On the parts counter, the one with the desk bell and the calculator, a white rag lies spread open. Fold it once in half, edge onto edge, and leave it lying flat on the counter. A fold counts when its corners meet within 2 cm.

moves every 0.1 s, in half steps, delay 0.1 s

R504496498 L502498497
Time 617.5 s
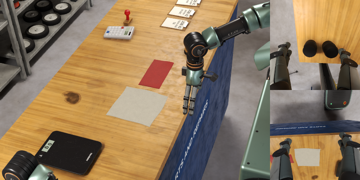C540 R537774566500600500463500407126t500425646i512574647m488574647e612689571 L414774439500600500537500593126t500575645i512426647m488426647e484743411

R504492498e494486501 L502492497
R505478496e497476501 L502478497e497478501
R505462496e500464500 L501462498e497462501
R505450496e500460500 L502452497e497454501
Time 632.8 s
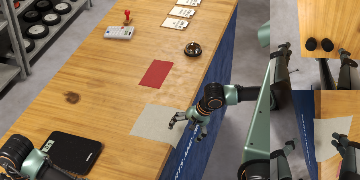C540 R528809557459590517417456534093t500444646i512555646m488554647e631747539 L414759439500600500537500593126t500575645i512426647m488426647e484728411

Rt500523501i500509500m500511499
Rt500518502i500511499m500512498
Rt500514502i500511498m500511498
Rt500514501i500509498m500509498
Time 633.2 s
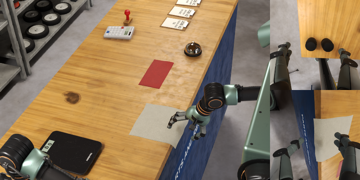C540 R528809557459590517417456534083t500463647i512562647m488564646e631747539 L414759439500600500537500593126t500575645i512426647m488426647e484728411

Rt500516500i500508499m500507499
Rt500516499i500506499m500506499
Rt500516498i500506499m500506499
Rt500511498i500506498m500506498
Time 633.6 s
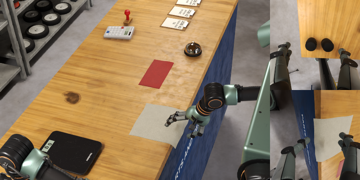C540 R528809557459590517417456534077t500480648i512573645m488574645e631747539 L414759439500600500537500593126t500575645i512426647m488426647e484728411

Ri500506498m500506498
Ri500506498m500506498
Ri500505499
Ri500505498m500505498
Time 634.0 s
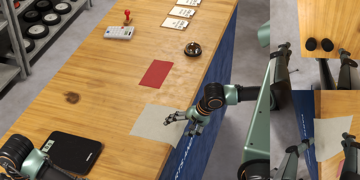C540 R528809557459590517417456534074t500491646i512581642m488583642e631747539 L414759439500600500537500593126t500575645i512426647m488426647e484728411

Ri500504498
hold
R503498499
R502498501t500501499
hold
R501498498t500501499
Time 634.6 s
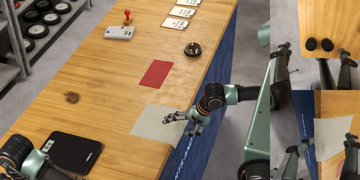C540 R528809558459590517417456534078t500491645i512586640m488586641e631747540 L414759439500600500537500593126t500575645i512426647m488426647e484728411

Rt500501499
hold
R502516497
R502538497498502499500
R503546495
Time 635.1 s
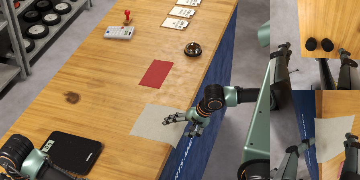C540 R528812558460590517417456534076t500493644i512586640m488586641e631748538 L414759439500600500537500593126t500575645i512426647m488426647e484728411

R503546495
R499536497
R494518501
R487506505
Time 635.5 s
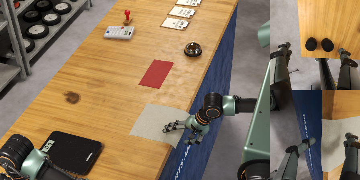C540 R528821557460590517417457535076t500493644i512586640m488586641e628755530 L414759439500600500537500593126t500575645i512426647m488426647e484728411

R480500508
R476496510
R477496509
R482492505
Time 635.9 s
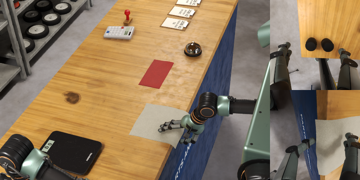C540 R523821560460590517417457535076t500493644i512586640m488586641e624757529 L414759439500600500537500593126t500575645i512426647m488426647e484728411

R493486503
R500478500
R501472498
R502470497
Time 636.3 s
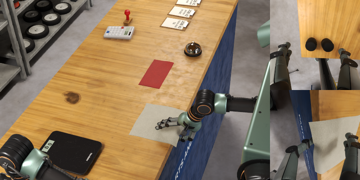C540 R521818560460590517417457535076t500493644i512586640m488586641e622758530 L414759439500600500537500593126t500575645i512426647m488426647e484728411

R503468499
R503478499
hold
R502496497
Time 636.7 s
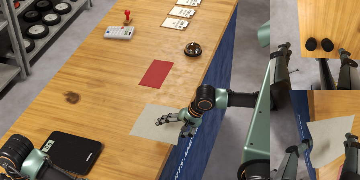C540 R522813560460590517417457535076t500493644i512586640m488586641e623755533 L414759439500600500537500593126t500575645i512426647m488426647e484728411

hold
R501498498i500498501m500498501
Ri500487505m500488505
Ri500486506m500487506
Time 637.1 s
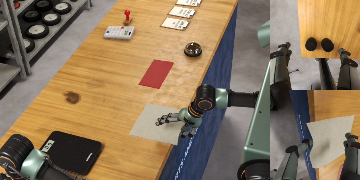C540 R522813560460590517417457535075t500493644i512585641m488585641e623755533 L414759439500600500537500593126t500575645i512426647m488426647e484728411

Ri500482507m500482507
Ri500482506m500482506
Ri500482505m500482505
Rt500499501i500482504m500482504
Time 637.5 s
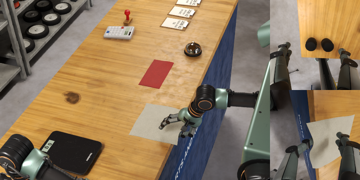C540 R522813560460590517417457535054t500493644i512564649m488564649e623755533 L414759439500600500537500593126t500575645i512426647m488426647e484728411

Rt500498502i500482503m500481503
Ri500482501m500481501
Ri500482500m500481500
Ri500482499m500482499
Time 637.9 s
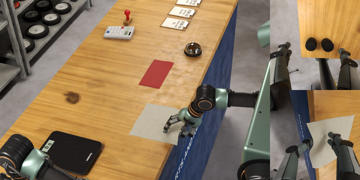C540 R522813560460590517417457535034t500491646i512542652m488542652e623755533 L414759439500600500537500593126t500575645i512426647m488426647e484728411

Ri500482498m500482498
Ri500482497m500482497
Ri500482496m500482496
Ri500483495m500483495
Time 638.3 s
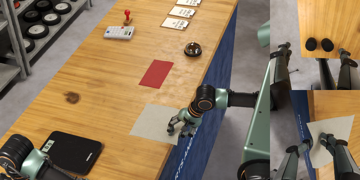C540 R522813560460590517417457535012t500491646i512520650m488520650e623755533 L414759439500600500537500593126t500575645i512426647m488426647e484728411

Ri500486495m500487495
Ri500490495m500491495
hold
hold
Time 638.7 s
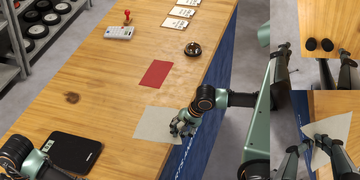C540 R522813560460590517417457535000t500490646i512505644m488505645e623755533 L414759439500600500537500593126t500575645i512426647m488426647e484728411

hold
Rm500498499
R501492498499500497500
R500480500498500489500
R496470502494498481500
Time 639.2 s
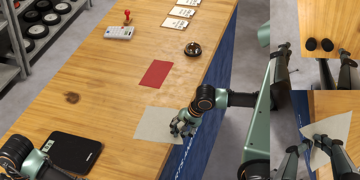C540 R522813560461591516417458535000t500490646i512504644m488504644e623755533 L414759439500600500537500593126t500575645i512426647m488426647e484728411

R491462503490498476500
R484460506488500475500
R477462509488502472500
R473468511488500468500
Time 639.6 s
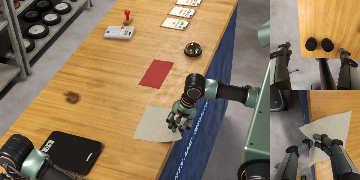C540 R520806561476597510411474537000t500490646i512504643m488504644e611757537 L414759439500600500537500593126t500575645i512426647m488426647e484728411

R470474511488500468500
R468476512488500472500
R462480513487500477500
R461486515490500483500
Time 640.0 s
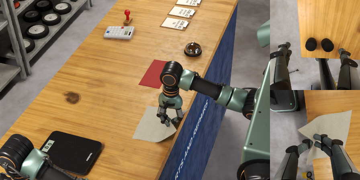C540 R513800564499600500408499538000t500490646i512504643m488504643e586760536 L414759439500600500537500593126t500575645i512426647m488426647e484728411

R456492518492500487500
R458500520492502487500
R467504514494500481500
R474504509494498477500
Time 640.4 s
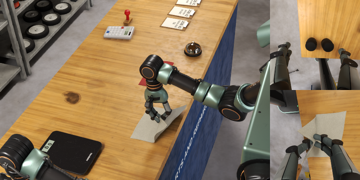C540 R504799568511599492409513538000t500490646i512504643m488504643e567754536 L414759439500600500537500593126t500575645i512426647m488426647e484728411

R477506506494500474500
R478506507495500475500
R489502502497498486500t500501499
hold
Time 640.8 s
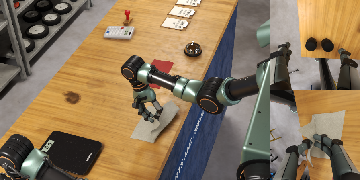C540 R498800570530595487413532537000t500490646i512504643m488504643e549743535 L414759439500600500537500593126t500575645i512426647m488426647e484728411

R506498499
hold
R504498498
hold
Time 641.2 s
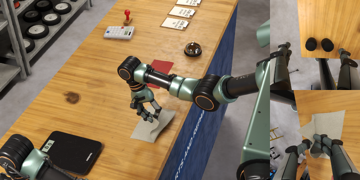C540 R498800570531594487413534536000t500489646i512503643m488503643e548742535 L414759439500600500537500593126t500575645i512426647m488426647e484728411

hold
hold
hold
hold
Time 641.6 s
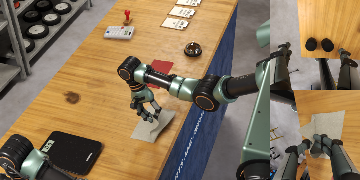C540 R498800570531594487413534536000t500489646i512503643m488503643e548742535 L414759439500600500537500593126t500575645i512426647m488426647e484728411

R493480493491500492500
R485466487486500485500
R486470488491498489500
hold
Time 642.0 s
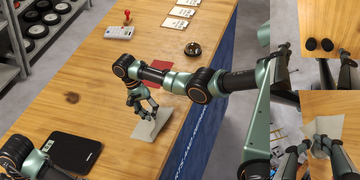C540 R496796569537591481415542533000t500489646i512503643m488503643e542735536 L414759439500600500537500593126t500575645i512426647m488426647e484728411

hold
hold
hold
hold
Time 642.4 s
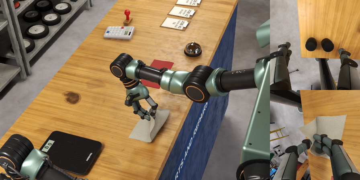C540 R496796568538590481416543532000t500489646i512503643m488503643e540733536 L414759439500600500537500593126t500575645i512426647m488426647e484728411

hold
R503496495
hold
hold
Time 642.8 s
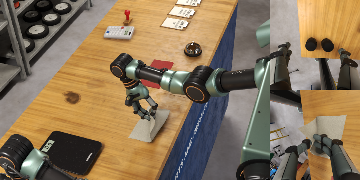C540 R496796568538590481416543533000t500489646i512503643m488503643e540733536 L414759439500600500537500593126t500575645i512426647m488426647e484728411

hold
hold
hold
hold
hold
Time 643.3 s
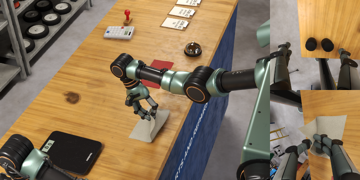C540 R496796568538590481416543533000t500489646i512503643m488503643e540734536 L414759439500600500537500593126t500575645i512426647m488426647e484728411

hold
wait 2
R494504498504504508500
R484510499508506513500
R480512501511506512500
